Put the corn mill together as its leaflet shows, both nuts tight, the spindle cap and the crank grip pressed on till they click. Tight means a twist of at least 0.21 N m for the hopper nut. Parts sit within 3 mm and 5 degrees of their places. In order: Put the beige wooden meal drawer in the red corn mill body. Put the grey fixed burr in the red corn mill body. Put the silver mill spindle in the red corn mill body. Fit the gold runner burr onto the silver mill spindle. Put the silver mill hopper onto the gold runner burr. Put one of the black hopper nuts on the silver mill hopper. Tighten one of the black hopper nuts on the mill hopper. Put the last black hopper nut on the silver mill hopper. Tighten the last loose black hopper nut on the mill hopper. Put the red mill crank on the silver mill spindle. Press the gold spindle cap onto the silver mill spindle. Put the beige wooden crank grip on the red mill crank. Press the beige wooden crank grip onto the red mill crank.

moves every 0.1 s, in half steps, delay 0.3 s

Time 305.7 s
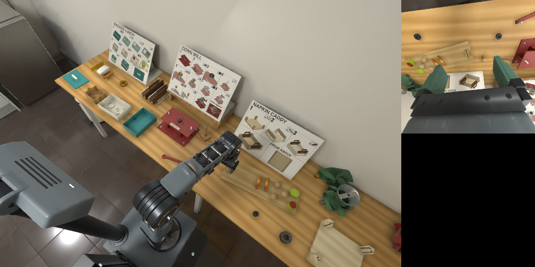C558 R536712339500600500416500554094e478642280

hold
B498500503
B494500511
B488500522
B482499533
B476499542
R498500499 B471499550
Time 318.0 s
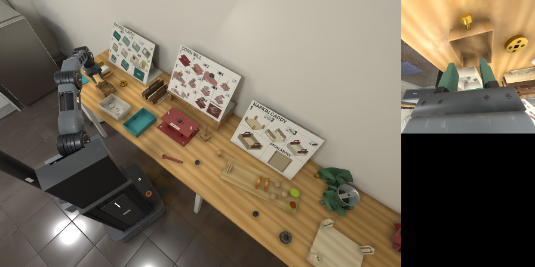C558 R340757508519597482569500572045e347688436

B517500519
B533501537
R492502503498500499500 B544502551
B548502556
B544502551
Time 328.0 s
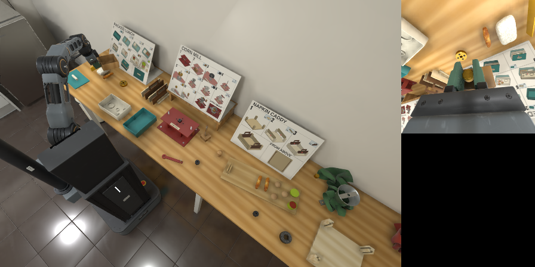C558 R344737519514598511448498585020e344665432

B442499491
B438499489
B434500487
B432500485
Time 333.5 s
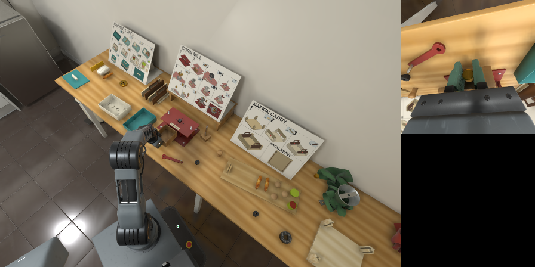C558 R451768392513598517420500560020e446660324

R516506519
R514502518
hold
R502498505
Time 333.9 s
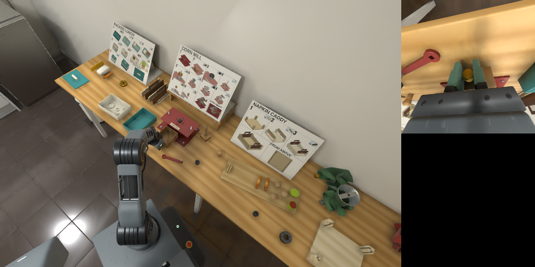C558 R452776395513598517420501560020e447664329

hold
hold
R509498516
R519498529
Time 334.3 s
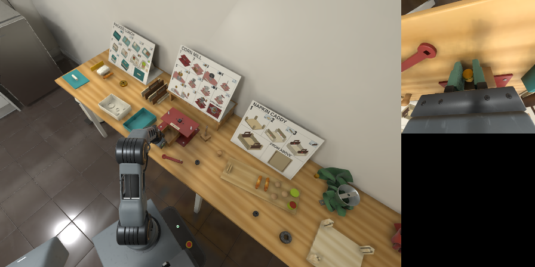C558 R454776397513598517420500560020e448666330

R529500543
R537502550
R539502555
R540500554
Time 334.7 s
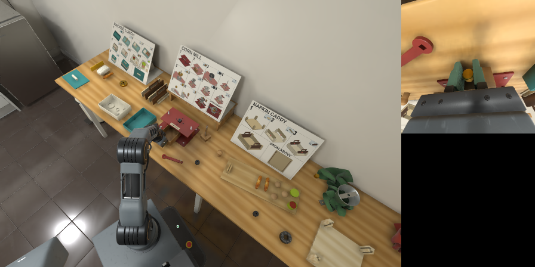C558 R457776400513598516420501560021e449667332

R535500548
R532500540
R521500529
R514500518
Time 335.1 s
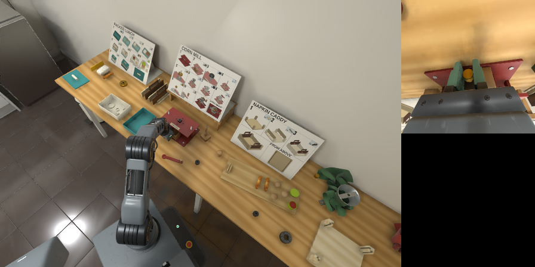C558 R465776411513598516420500560021e453674337

hold
R503500503
hold
R503498503
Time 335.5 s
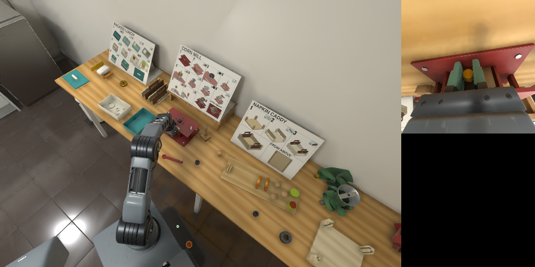C558 R470777418513598516420500560021e456679340

R503498503502500501524
hold
hold
hold
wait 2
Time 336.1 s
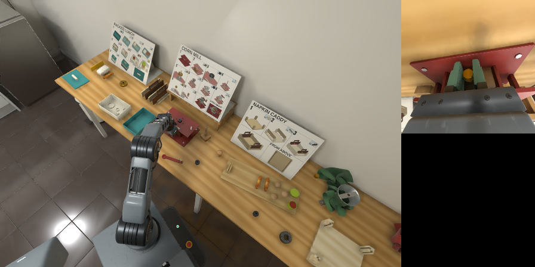C558 R470777418513598517420500560023e456680340

hold
hold
R497484497
R495464492
R492440486
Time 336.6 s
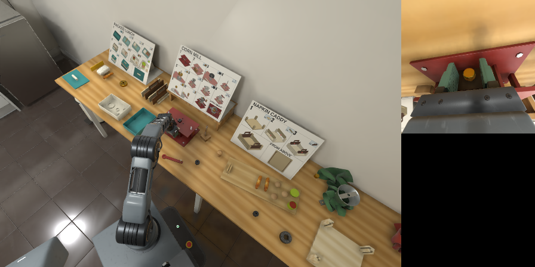C558 R470777418512598517420500560044e456680340

R497424486498498499530
R519428488497494497500
R545444487494490493500
R575466482488484491500
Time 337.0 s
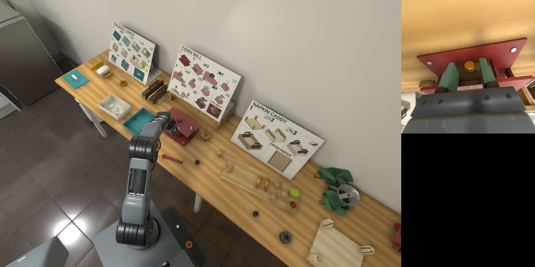C558 R470771417513598517420500560045e455674337

R598482473486478491500
R610494465485476490500
R614498458483474489500
R615502452481474488500
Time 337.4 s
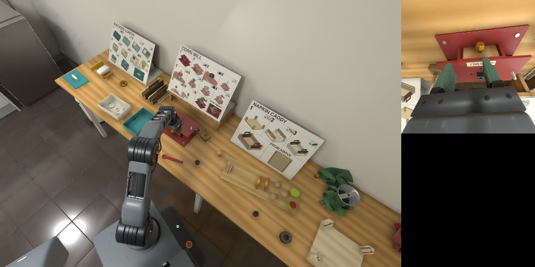C558 R479756413516598514416506553061e458669332

R615500445480474490500
R611498439479476492500
R603498437481480495500
R602500434482482497500
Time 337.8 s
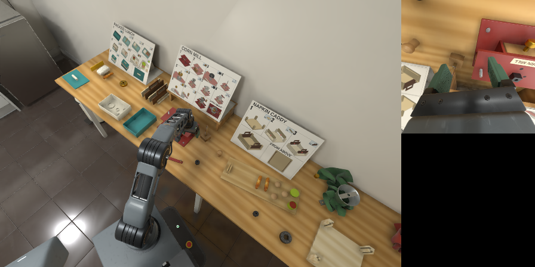C558 R500756405520598506409517537075e468669330

R602500429482484497500
R597500425482486495500
R594502420482490497500
R591504417484494498500
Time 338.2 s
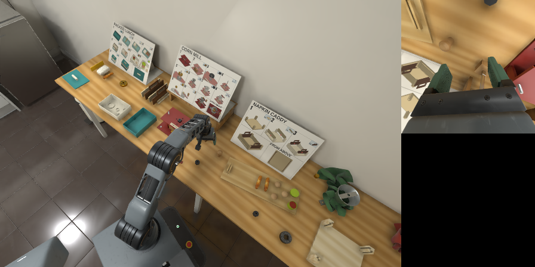C558 R527755390524597494404525515075e478670326

R590506414485496499500
R585504412487498499500
R583506410487498499500
R580506406487498499500
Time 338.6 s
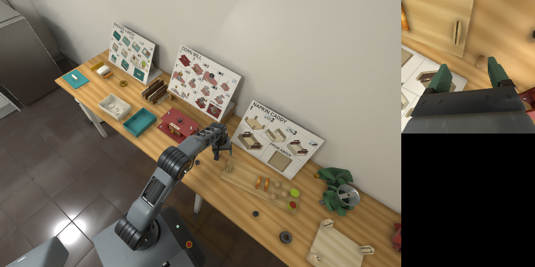C558 R548756373527595484404528504075e487671321

R578506408486496497500
R578506408486492497500
R580508408485488499500
R580510406485484499500
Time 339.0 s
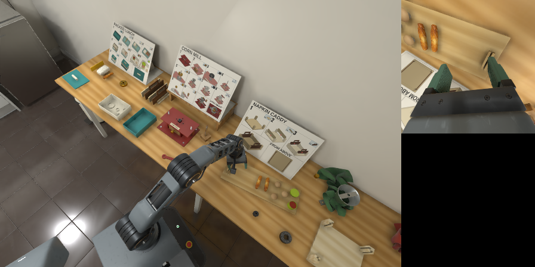C558 R567757353527593476404527499075e496673315

R579510410485482499500
R577510409484478498500
R578512408481474499500
R577510405479470499500
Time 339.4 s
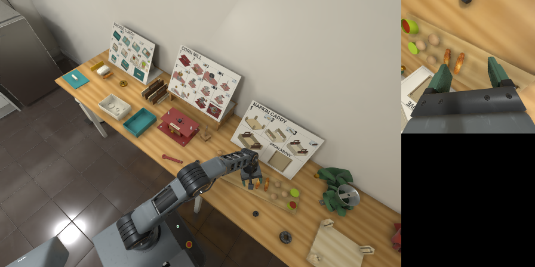C558 R582759334529590469404528490075e504677308

R576510402477468500500
R572510399476468502500
R567512397476470502500
R562510393473470503500
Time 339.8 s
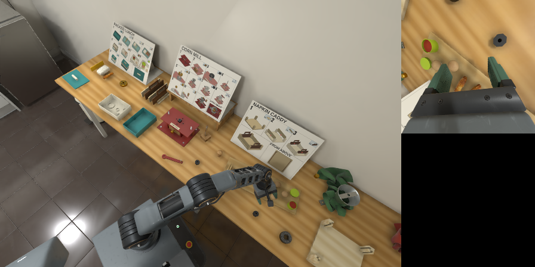C558 R601762311537585463409524466075e512683300

R555510395473470505500
R544512407477474504500
R533514425480478503500
R520516454487486501500
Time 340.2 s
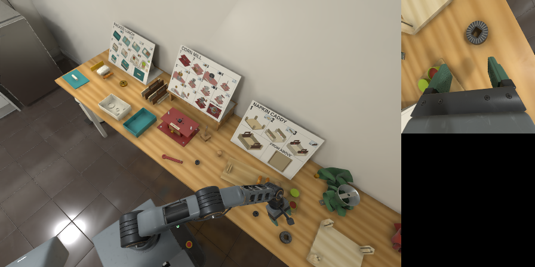C558 R616764288544579456419513442075e519691291

R510518480493494502500
R502512494
hold
hold
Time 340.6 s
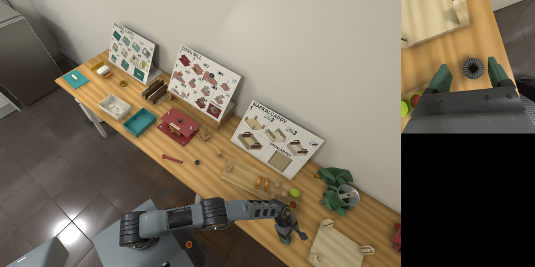C558 R623767271549573453429501429075e522696284

hold
hold
hold
R500500500
hold
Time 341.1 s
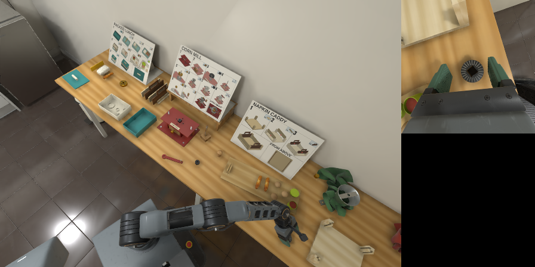C558 R624769270549573452430500429075e523698284

hold
R501508498500496500500
R499516497500492500500
R499526497500490500500
R501532498500492500500
R500532500
R498524499
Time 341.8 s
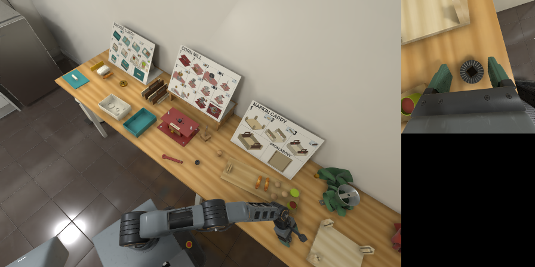C558 R624771270550573454433500426075e523698283

R500512500
hold
hold
R498500499500500500460
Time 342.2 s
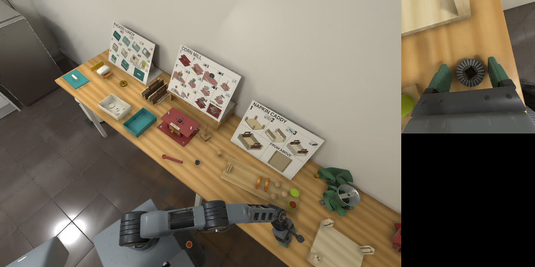C558 R624777270552573455435500424075e524700283

R500500500500500500460
R500500500500500500460
R500500500500500500460
R500500500501500498460
R500498500500500500490
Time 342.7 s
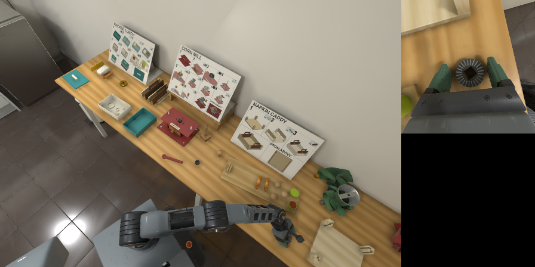C558 R624777270552573455435500424068e524701283

R500498500500500500490
R500488500500500500490
R500474500
R500454500
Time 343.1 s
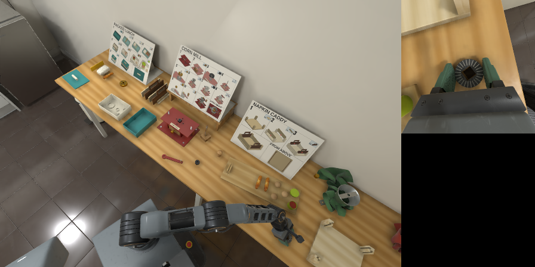C558 R624777269552573455435500424055e524701283

R500442500
R498450499
R498468499
R500484500
